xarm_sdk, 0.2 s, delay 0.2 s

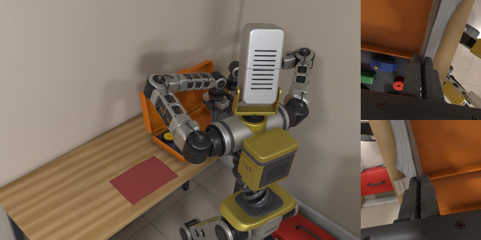R 363 -172 121, -4 6 -100, 96 27 -2, 3. L 338 -73 120, 0 -7 -100, -97 -26 2, 4. Base. Camera -773 838 1208, 66 -43 -61, -51 -86 6
right.set_servo_cartesian([362.9, -171.6, 121.1, -178.6, -3.8, 105.3])
right.set_gripper_position(25)
left.set_servo_cartesian([337.9, -73.4, 120.3, 179.0, -3.8, -74.9])
left.set_gripper_position(28)
base.move(0.0, 0.0, 0.0)

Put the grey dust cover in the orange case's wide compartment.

right.set_servo_cartesian([387.4, -165.4, 109.8, -178.0, -3.5, 105.2])
right.set_gripper_position(0)
left.set_servo_cartesian([362.1, -65.8, 109.3, 178.3, -3.9, -74.4])
base.move(-0.1, 0.0, 0.0)
